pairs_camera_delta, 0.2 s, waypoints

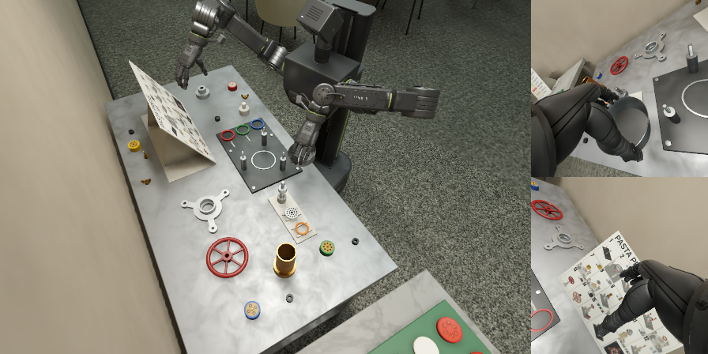R -245 -339 1044, 0 60 80, -64 61 -46, 81, tips 13 -10 103, 18 89 104, 3 89 105, -11 90 102, -24 88 86. L 119 -87 1016, 1 60 80, 52 -68 51, 81, tips 13 12 102, 18 -90 104, 3 -89 105, -11 -86 102, -23 -85 87. Base. Camera 916, 0 -60 -80

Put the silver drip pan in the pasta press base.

R: position x=+0 y=+0 z=+0 rotation rx=-0.1 ry=+0.0 rz=+0.0 | L: position x=-46 y=-20 z=+16 rotation rx=+0.2 ry=-0.1 rz=+0.2 grip=-7 thumb thumb_x=-3 thumb_y=-6 thumb_z=+1 index index_x=-2 index_y=+6 index_z=+2 middle middle_x=+1 middle_y=+5 middle_z=+1 ring ring_x=+2 ring_y=+5 ring_z=+1 little little_x=+0 little_y=+0 little_z=+0
